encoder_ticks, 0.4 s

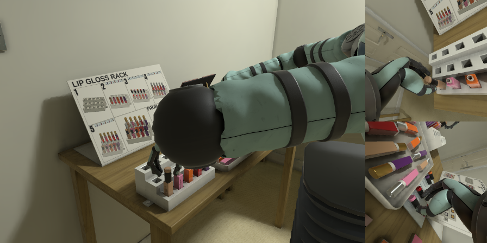R joints 47 70 -58 85 116 -38 -63, 551 -331 43, 35 -11 -93, 31 95 0, 25, tips 13 21 104, 18 59 105, 4 58 105. L joints 76 51 -82 115 70 -100 133, 492 135 102, -1 0 -100, -97 -26 1, 27, tips 13 -19 104, 18 -59 106, 3 -59 105. Torso joints 247. Base. Camera 224 652 466, 37 -85 -37, -92 -40 0
2587,2845,1387,3014,3366,1612,1329,25,13,21,104,18,59,105,4,58,105,2918,2632,1118,3358,2847,907,3567,27,13,-19,104,18,-59,106,3,-59,105,247,0,0,2048

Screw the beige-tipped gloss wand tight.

2587,2845,1387,3014,3366,1612,1329,25,13,21,104,18,59,106,4,59,105,2918,2633,1118,3360,2849,905,3567,13,13,-26,105,18,-50,106,3,-52,105,247,0,0,2048
